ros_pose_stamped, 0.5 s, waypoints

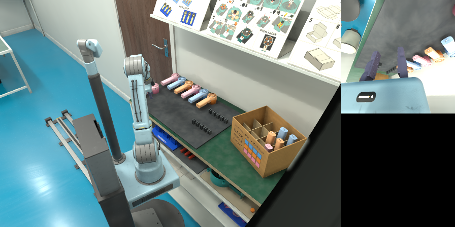R 288 451 141, 19 -3 -98, 43 90 5, 41. Base. Camera -178 -881 1085, 32 71 -63, 89 -46 -7
pose: {position: {x: 0.2880, y: 0.4506, z: 0.1413}, orientation: {x: 0.223, y: 0.970, z: 0.006, w: 0.095}}
gripper: {position: 0.0410}
base: {forward: 0.0000, left: 0.0000, turn_left: 0.000}

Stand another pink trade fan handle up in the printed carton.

pose: {position: {x: 0.2474, y: 0.5832, z: 0.1064}, orientation: {x: -0.028, y: 0.977, z: 0.019, w: 0.210}}
